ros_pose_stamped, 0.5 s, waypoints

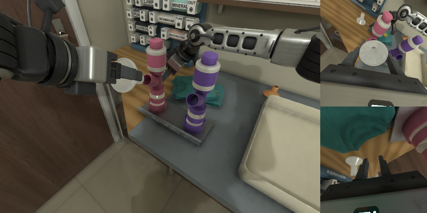R 622 -177 71, 37 40 -84, -72 69 1, 30. L 417 -12 221, 55 -60 -58, -61 -76 22, 75. Base. Head -15 43. Camera 120 -21 392, 71 -19 -68, -26 -97 0
right_pose: {position: {x: 0.6219, y: -0.1766, z: 0.0709}, orientation: {x: -0.374, y: 0.882, z: 0.114, w: 0.261}}
right_gripper: {position: 0.0295}
left_pose: {position: {x: 0.4166, y: -0.0122, z: 0.2205}, orientation: {x: 0.852, y: -0.248, z: 0.392, w: 0.241}}
left_gripper: {position: 0.0750}
base: {forward: 0.0000, left: 0.0000, turn_left: 0.000}
head: {pan: -0.260, tilt: 0.752}

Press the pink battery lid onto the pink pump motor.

right_pose: {position: {x: 0.6166, y: -0.1827, z: 0.0366}, orientation: {x: -0.375, y: 0.882, z: 0.114, w: 0.262}}
left_pose: {position: {x: 0.4165, y: -0.0126, z: 0.2207}, orientation: {x: 0.852, y: -0.248, z: 0.392, w: 0.241}}
left_gripper: {position: 0.0650}
base: {forward: -0.0001, left: 0.0000, turn_left: 0.000}
head: {pan: -0.257, tilt: 0.752}
